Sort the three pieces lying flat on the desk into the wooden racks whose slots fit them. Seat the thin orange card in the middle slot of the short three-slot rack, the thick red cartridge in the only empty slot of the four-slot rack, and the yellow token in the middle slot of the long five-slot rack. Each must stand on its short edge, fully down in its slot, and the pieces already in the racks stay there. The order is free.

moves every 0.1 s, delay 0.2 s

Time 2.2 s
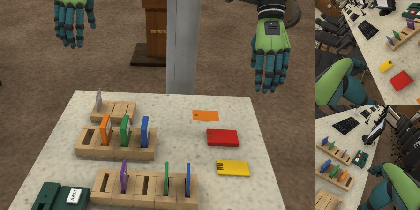C537 R453570420499600501486501401096t515488623i521606624m504606625r487607622l472604602e412556509 L563591402500600500514500599096t515512623i521394624m504394625r487393622l472396602e611583487

hold
Rm500498500
Ri498500500m500481499r500489501l500498501
Ri496500500m500456485r500458494l502476507
Ri495500500m502444462r502436467l506446496
Rm502458456r503448447l507438468
Ri498500500m502481468r502475456l504461454
Rl502488462
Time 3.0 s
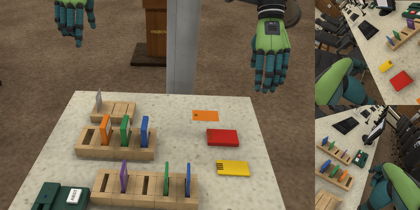C537 R453570420499600501486501401076t515488623i517605624m505553600r488551604l476564606e412556509 L563591402500600500514500599096t515512623i521394624m504394625r487393622l472396602e611583487

Rm500499493
Ri499499500m500500495r500501495l501500494
R506503499500500499500t500506501i499494501l500500498 L504501505500502500500
R515509496500500498500t500511501i500489501 L509502513500506500500
R525515494500499497500t500509502i500488502m500500499r500500498l500500499 L516504522501511500500
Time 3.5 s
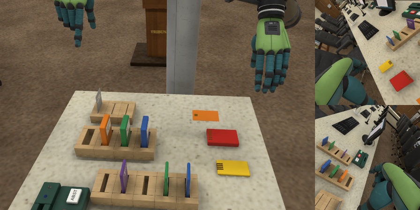C537 R454570420500600501486501401069t515489623i515603624m506544575r490540567l479539560e412556508 L564591403500600500515500599096t515512623i521394624m504394625r487393622l472396602e612583488

R533519492499499496500t500523503i501474501m500500497r500500497l500500498 L521506530502514500500
R538522491499500496500t500502500i500498500m501500500r500500499l501500500 L524506534501516499500
R541524491499499495500t500513500i500489500m500500499r500500499l501500499 L525505535501517499500
R542525490499499495500t500492498i500513499m500500502r500500501l500500501 L526506537502518500500
R542525490499500495500r500500501l500500501 L527506538502518500500
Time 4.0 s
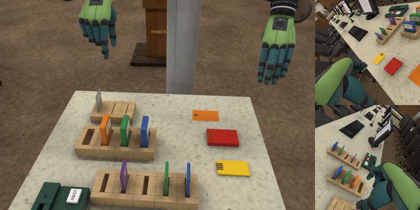C537 R472581415508600500487501401044t515505626i515586626m506544573r490540565l479539559e423563504 L575594418502600501541499591096t515512623i521394624m504394625r487393622l472396602e629581502

R541524490499500495500 L527506536502517500500e530487537
R541524490499499495500 L526506536502517500500e525486537
R542525490499499495500 L525506536502517500500e523485536
R541525491499500495500 L524505533502516500500e519485533
R541526491499499495500 L520505528502514500500
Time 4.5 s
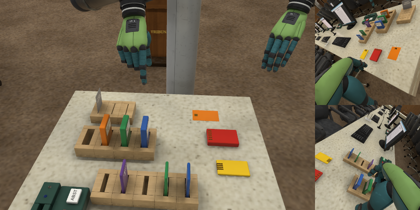C537 R496595410517599499489501401054t515500624i515594626m506544574r490540566l479539560e438570499 L590597439503600502569496573096t515512623i521394624m504394625r487393622l472396602e646573524

R540527491499499495500 L515504521501510499500
R538530491499500495500e528507496 L510502513501506499500
R536531491499500495500 L504501505
R535534491499499496500 L501501501
R534537492499499496500 L500501500500500500500
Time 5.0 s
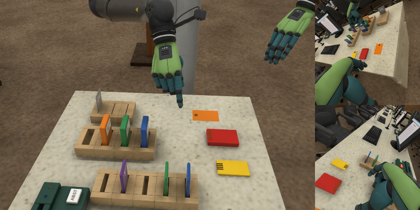C537 R516609405525597498490501401054t515500624i515594625m506544574r490540566l479539560e451574497 L597598449504600503580495560096t515512623i521394624m504394625r487393622l472396602e650569533

R533536493499500496500e526499495 L500500500
R531533493499500496500e519490489
R525528493499500497500e516487487
R519522495499500498500e515489490
R511513497499500498500e510493494
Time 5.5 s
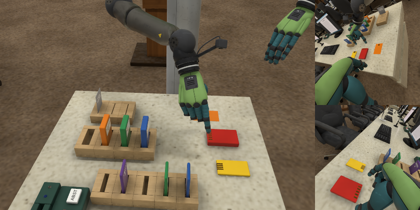C537 R536629400533595498491500400054t515500624i515594625m506544574r490540566l479539560e468572492 L598599449505600503580495560096t515512623i521394624m504394625r487393622l472396602e650569534

R504505499
hold
hold
R499501500
R500507500t500503500i500497500e502497498
R500514500t500511501i500489501m500500498r500500498l500500498e504495496
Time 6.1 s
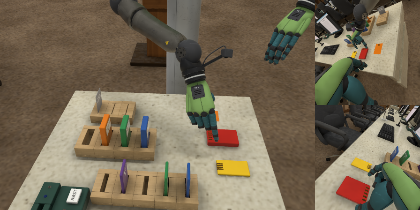C537 R539633400534594497491500400054t515500624i515594625m506544574r490540566l479539560e471571491 L597599449505600503580495560096t515512623i521394624m504394625r487393622l472396602e650569533

R500518500t500503500i500497500m500500499r500500499l501500500e506494495
R500518500t500498500i500502500m500500501r500500501e507495496
R501515500t500495499m500500501r500500501l500500501e508496497
R500511500e507497498
R499505500
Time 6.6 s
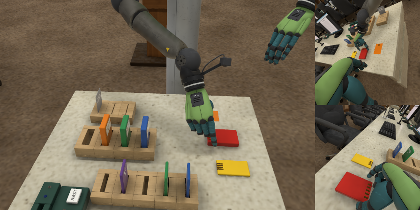C537 R539641400534594497491500400049t515503625i515591626m506544574r490540566l479539559e474568489 L597599449505600503580495560096t515512623i521394624m504394625r487393622l472396602e650569534

hold
R500502500
hold
hold
R500500500t499505501i500499500
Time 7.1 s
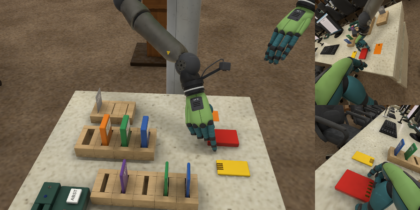C537 R538642399534594497491500400052t516501624i515592626m506544574r490540566l478539559e474568489 L597599449505600503580495560096t515512623i521394624m504394625r487393622l472396602e650569533

R500499500t499507501i499497500
R500499500500500500500t499506500e498497498
Ri500497500
Rt500503500i500497500
Rt500504500i500497500
Rt500504500i500497500
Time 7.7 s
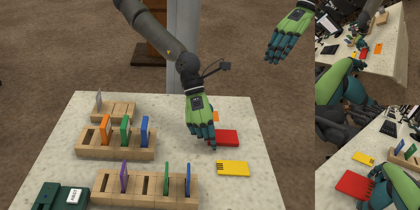C537 R539642399534594497491500400043t515508624i515588626m506544574r490540566l478539559e474567488 L597599449505600503580495560096t515512623i521394624m504394625r487393622l472396602e650569534

Ri500497500
Rt500504500i500497500
Ri500497500
Rt500499500i500497500
Rt500501500i500499500
Rt500503500i500497500m500500498r500500498l501500498
Rt500504500m500500497r500500497
R500497500t500505500m500500497l501500497
R500489500m500500497r500500497
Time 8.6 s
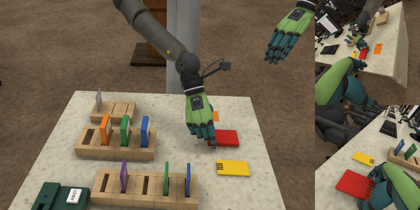C537 R538642399534594497491500400038t515511624i515584626m506544573r490540565l479539559e474567488 L597599449505600503580495560096t515512623i521394624m504394625r487393622l472396602e650569534

R501480500i500497500m500500497r500501498l500501498
R500476500i501496500r500501498e485489492
R500474500500500501500e485484489
R498472500501500503500r500501499e486484490
R497471500501500504500e488486492
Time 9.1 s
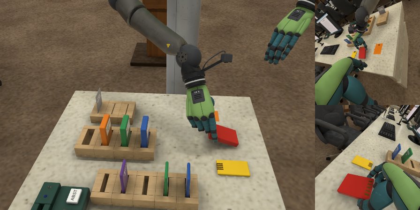C537 R538633399534594497491500400037t515512625i515584626m506544569r490541562l479540555e467563485 L598599449504600503580495560096t515512623i521394624m504394625r487393622l472396602e650569534

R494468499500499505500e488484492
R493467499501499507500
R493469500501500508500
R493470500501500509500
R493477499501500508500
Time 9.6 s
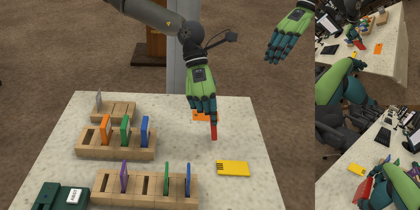C537 R535616399524597498491500400037t515512625i515584626m506544569r490541561l479540555e462554481 L597599449504600503580495560096t515512623i521394624m504394625r487393622l472396602e650569534

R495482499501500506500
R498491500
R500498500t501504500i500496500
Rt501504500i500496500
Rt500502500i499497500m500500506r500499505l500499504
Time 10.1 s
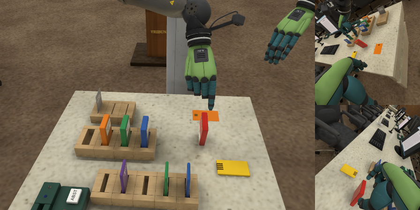C537 R532607399514599499491500400032t515515624i516580626m506544569r490541561l479540555e461549479 L597599449504600503580495560096t515512623i521394624m504394625r487393622l472396602e650569534

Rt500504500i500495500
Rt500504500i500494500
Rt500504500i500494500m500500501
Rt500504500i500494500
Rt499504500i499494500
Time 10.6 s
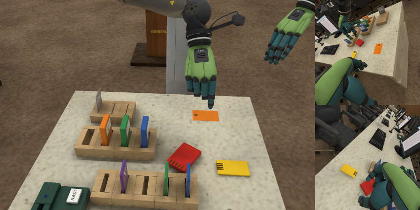C537 R532607399514599499491500400023t516520625i515573626m506544574r490540566l478539559e461550479 L597599449505600503580495560096t515512623i521394624m504394625r487393622l472396602e650569534

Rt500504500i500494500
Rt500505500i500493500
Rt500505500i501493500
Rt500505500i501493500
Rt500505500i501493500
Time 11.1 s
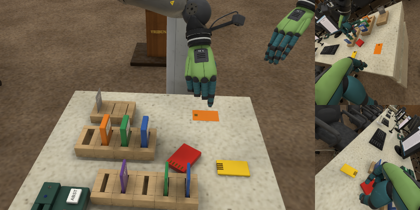C537 R532607399514599499491500400013t515526625i515564626m506543574r490540566l478539559e461550479 L597599449505600503580495560096t515512623i521394624m504394625r487393622l472396602e650569534

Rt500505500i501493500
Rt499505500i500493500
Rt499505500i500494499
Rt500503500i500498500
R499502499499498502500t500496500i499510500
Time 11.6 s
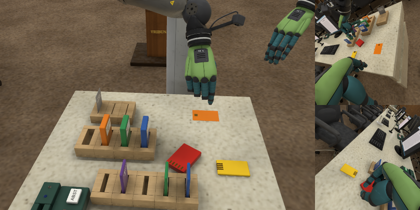C537 R532607399514599499491500400001t515533625i517555626m506543574r490540566l478539559e461550479 L597599449505600503580495560096t515512623i521394624m504394625r487393622l472396602e650569534

R498505497498495504500t500489500i498517500
R497508495497491506500t500484500i499520499
R497510494497488508500t500482500i499520500
R496512494496487509500t500481500i500519500e503496498
R496513494495487510500t500481500i500519500
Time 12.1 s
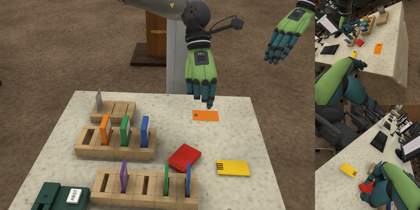C537 R531610398507600497501497400018t515524625i515570625m506543574r490540566l478539559e462549478 L597599449505600503580495560096t515512623i521394624m504394625r487393622l472396602e650569534

R495513494496487510500t500484499i500515499
R496513494496486509500
R495513493495486509500i500504500
R495513493495486510500t500498500e504508503
R496513494496486510500e505509503
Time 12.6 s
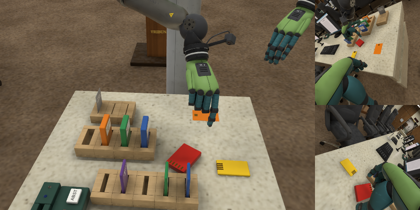C537 R528617394491599489528492404053t515500624i515593625m506543574r490540566l478539559e464549478 L597599449505600503580495560096t515512623i521394624m504394625r487393622l472396602e650569534

R496514494496487509500e505507503
R494513493495486510500e504508504
R494514494495486510500e505508503
R495514494496487509500
R495513494496486509500
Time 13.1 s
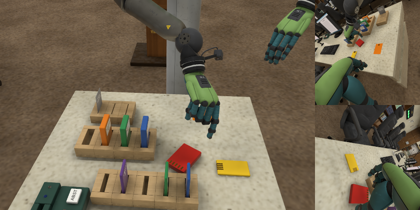C537 R525624390476594476555492417055t515499624i515594626m506543574r490540566l478539559e467553480 L597599449505600503580495560096t515512623i521394624m504394625r487393622l472396602e650569534

R495512494495486509500e506507503
R495512495495488509500e507509504
R496512496497490508500e507506503
R497508496498492506500e506504502
R498505498498495503500
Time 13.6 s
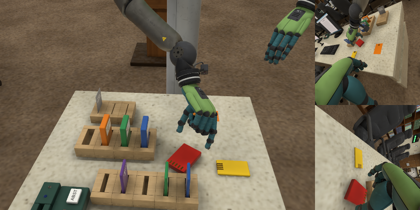C537 R522630386469588463573497432055t515499624i515594626m506543574r490540566l478539559e470556481 L597599449505600503580495560096t515512623i521394624m504394625r487393622l472396602e650569534

hold
hold
hold
R500508500t500501500
R500516499t500508501i500494501m500500499
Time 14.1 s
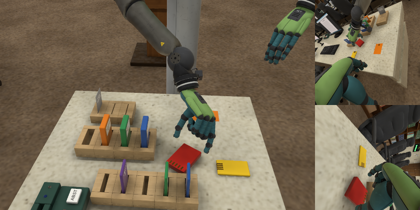C537 R521633385467585458578500438055t515499624i515594626m506543574r490540566l478539559e471557482 L597599449505600503580495560096t515512623i521394624m504394625r487393622l472396602e650569534

R500520499t500502500i500499500m500500501
R500520499t500507501i500494501m500500499
R499517500t501514500i501486500m500500497r500500497l501501498
R499511500t500501500i500501500m500501500r499500500l501500500
R499507500t501495499i500506499m500500501r500500501
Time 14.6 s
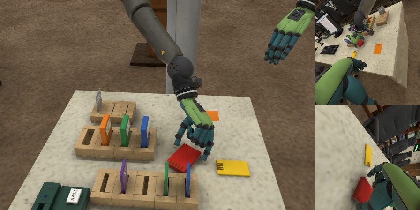C537 R521641385467585459578500438049t515503625i515591626m506543574r490540566l478539559e480560484 L597599449505600503580495560096t515512623i521394624m504394625r487393622l472396602e650569534

Rt503491499i501509498
Rt504491499i501508498l500500501
R497505502t505491500
Rt506493500i501505500
Rt507494500
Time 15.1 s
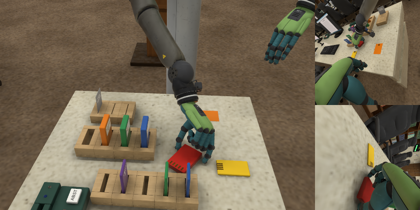C537 R521642384467585458578499438049t511504624i514591625m506544574r490540566l479539559e485560485 L598599449505600503580495560096t515512623i521394624m504394625r487393622l472396602e650569534

Rt506501500i501495501
R498501501t504505501i501493501
R498499501t504506501
R498499501t503506500i501493500
Ri500495500
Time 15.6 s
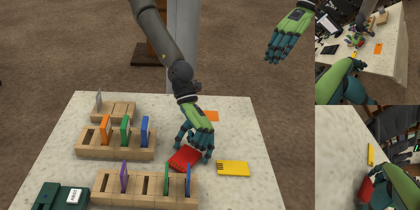C537 R521642384467585458578500438050t513502624i515590625m506544574r490540566l479539560e483560484 L597599449505600503580495560096t515512623i521394624m504394625r487393622l472396602e650569533

Rt501504500i500495500
Rt501505500i500494500
Rt501506500
R500500500i500495500
Rt501505500i500495500
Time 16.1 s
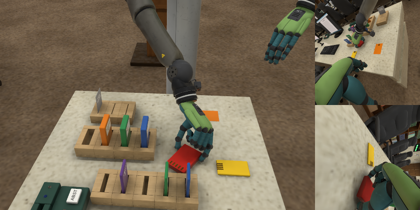C537 R521642385467585458578500438041t514507624i515583625m506544574r490540566l479539560e482560484 L597599449505600503580495560096t515512623i521394624m504394625r487393622l472396602e650569534

Rt501502500i500498500
Rt501505500i500496500m500500498r500500498l500500498
Rm500500497r500500497l500500497
Rm500500497
R500499500t501505500i501495500m500500497r500500497l501500498
R500491500
R500481500m500500498r500501498l500501498
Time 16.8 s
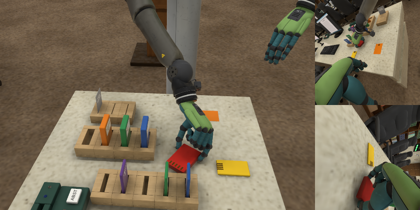C537 R521642385467585458578500438038t514509624i515581625m506544571r490540563l479539557e482560484 L597599449505600503580495560096t515512623i521394624m504394625r487393622l472396602e650569534

R500476500
R499475499501501500500e479488492
R498473499501502499500e481486492
R498472498502504497500
R497471498503506496500
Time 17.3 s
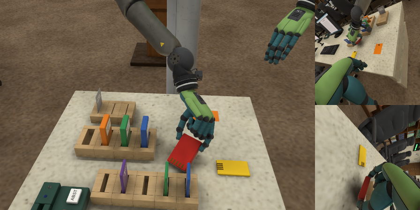C537 R520630385467585459577500436038t515509624i515581625m506544569r490541561l478540555e470555481 L598599449504600503580495560096t515512623i521394624m504394625r487393622l472396602e650569534

R496472498504507496500
R496475499504508495500
R496479500504510494500
R496481500505510494500
R495482499505510494500
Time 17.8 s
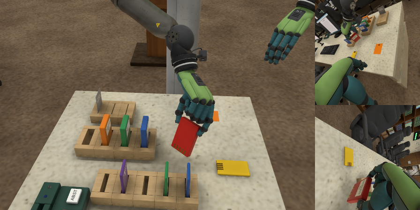C537 R518616384470591470567497426038t515509624i515581626m506544569r490541561l478540555e463550479 L597599449504600503580495560096t515512623i521394624m504394625r487393622l472396602e650569534

R495483500505510494500
R496482500505510494500
R496482500504510494500e495490497
R496483500504510494500
R495484500505510494500
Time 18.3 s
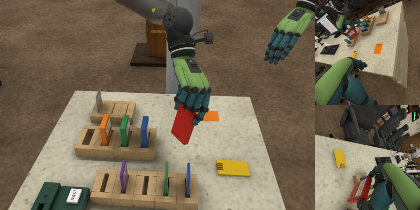C537 R516606385477596484551497414038t515509624i515581626m506544569r490541561l478540555e460546477 L597599449504600503580495560096t515512623i521394624m504394625r487393622l472396602e650569534

R495483500505510494500
R496486500504508495500
R498490500503506496500
R499494500
Rt499505500m500500499
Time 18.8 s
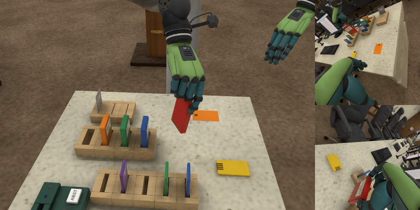C537 R514599385485599494536500407038t515509624i515581626m506544569r490541561l478540555e459543476 L597599449504600503580495560096t515512623i521394624m504394625r487393622l472396602e650569534

hold
hold
R489500502500503499500t500509500i500491499r500500499
R477500503500506498500t501515499i501486498m500500498r499501498l500501499
R466500504500508497500t501516499i501485498m500500497r499500497l500501498
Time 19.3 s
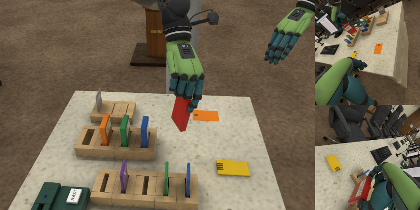C537 R513598386486599495534500406038t514510624i515581625m506544568r490541561l478540555e457543477 L598599449504600503580495560096t515512623i521394624m504394625r487393622l472396602e650569534

R459499505500509496500t501516499i502485498e465502510
R454500506501509496500m500501498r500501497l500501498e463501512
R451500507501510496500i501485498m500501498r500501498l500501498e463502515
R451500507500510496500r500501498e464503516
R451499506500508496500e467501517
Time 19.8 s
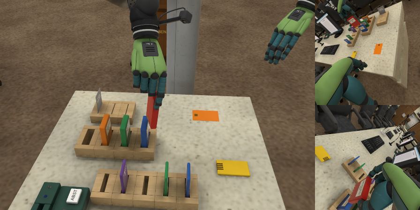C537 R490598389492600497517498401037t514510624i516580625m506544564r490542557l478542552e438544483 L598599449504600503580495560096t515512623i521394624m504394625r487393622l472396602e650569534

R451500506501508497500e470500517
R450500507501508497500e471500518
R452500507500508496500e473500518
R452501506500508497500
R458507505500507497500
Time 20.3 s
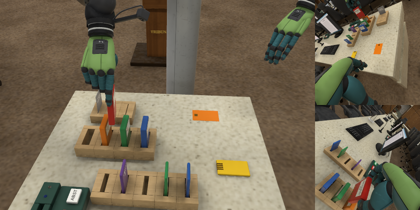C537 R463598393498600498501498400037t514510624i515580625m506545563r490542556l478542551e422545493 L597599449504600503580495560096t515512623i521394624m504394625r487393622l472396602e650569534

R464515505500506497500
R478526504501504499500
R490531501500502500500
R499529500
R500523500
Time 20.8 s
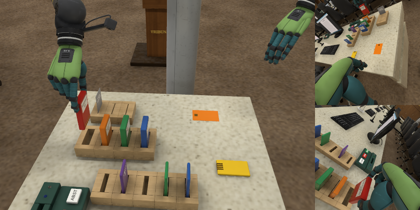C537 R448608395502600498492498400037t514510624i515580625m506545563r490542556l478542551e417549499 L597599449504600503580495560096t515512623i521394624m504394625r487393622l472396602e650569534

R500513500
hold
R500500500
hold
R500500500
R500502500501500499500
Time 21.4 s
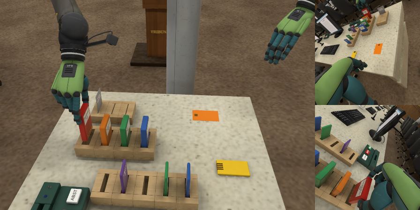C537 R448615395502600498492498400037t514510624i515580625m506545563r490542556l478542551e419552499 L597599449505600503580495560096t515512623i521394624m504394625r487393622l472396602e650569534

R500505500501501498500
R500507500e501500499
R500508500
R500510499
R500514500
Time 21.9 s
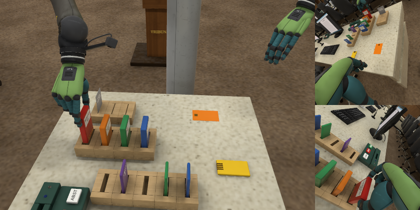C537 R448617395503600499491499400037t514510624i515580625m506545563r490542556l478542551e419552499 L597599449505600503580495560096t515512623i521394624m504394625r487393622l472396602e650569534

R500514500
R500512500
R500507501
R500502500
hold
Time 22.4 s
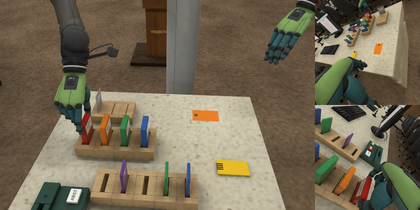C537 R448624395503600499491499400037t514510624i515580625m506545563r490542556l478542551e421555499 L597599449505600503580495560096t515512623i521394624m504394625r487393622l472396602e650569534

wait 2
Li499500500m500507500r500502500
Li497500500m500533494r500520501l501508504
Li495500500m501556473r501552487l503537506
Li495500500m502552457r502563458l507561486
Lm502529460r502543447l506555457
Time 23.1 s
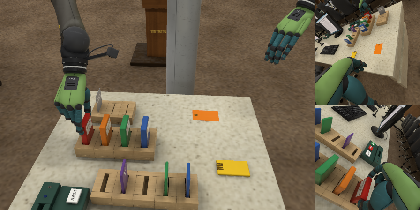C537 R448624395503600499491499400037t514510624i515580625m506545563r490542556l478542551e422555498 L597599449505600503580495560092t515512623i519394624m504415623r487405623l472400605e650569534

Lm501509477r502515460l505527453
Lm501503491r501502486
Lm500500494r500500498l500499491
Lr500500497l500500497
Rt501512499i501489499m500500499
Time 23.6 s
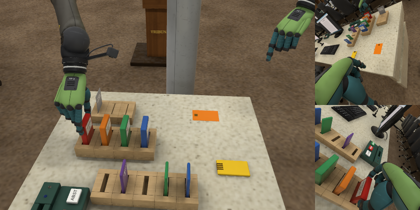C537 R448624395503600499491499400037t514510624i515580625m506545563r490542556l478542551e422555498 L597599449505600503580495560071t515512623i515395624m506457578r490460569l479461563e650569534

Rt500504500i500496500m500500499 Lr500500498l500500499
Rt500499500i500501500m500500501 Lr500500499
Rt500499500i500501500m500500501 Lr500500499
Rt500498500i500502500
Rt500498500i500502500
Rt500495500i500507500m500500501r500499501l500499501
Rt501492500i500510500m500499505r500499504
Rt501495500i500508500m500500506l501499503
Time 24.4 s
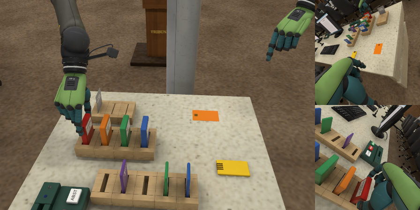C537 R448624395503600499491499400042t514507624i515583625m506545564r490542556l478542551e422555498 L597599449505600503580495560072t515512623i515395624m506456574r490460566l479461560e650569534

Rm500500506r500499507l501498506
Rm500500506
Rr500499505l500500503
R500497500r500500502l500500502
R500488500
